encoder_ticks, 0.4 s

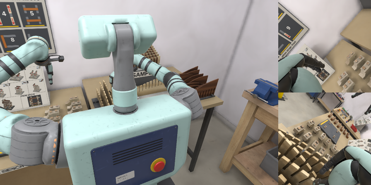R joints 74 43 -41 72 130 -100 -21, 574 -128 138, 0 0 -100, 0 100 0, 5, tips 13 26 105, 13 52 105, 5 37 62. L joints 82 65 -43 110 105 -113 94, 537 203 263, 0 0 -100, -100 0 0, 81, tips 13 10 103, 18 -89 104, 3 -89 105. Torso joints 230. Base. Camera -317 132 658, 77 -36 -52, -40 -92 4
2885,2541,1584,2863,3527,906,1807,5,13,26,105,13,52,105,5,37,62,2978,2793,1562,3296,3241,757,3122,81,13,10,103,18,-89,104,3,-89,105,230,0,0,2048

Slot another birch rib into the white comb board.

2871,2536,1584,2863,3514,916,1795,5,13,26,105,13,52,106,5,37,62,2978,2793,1562,3296,3241,757,3121,81,13,10,103,18,-89,104,3,-89,105,230,0,0,2048
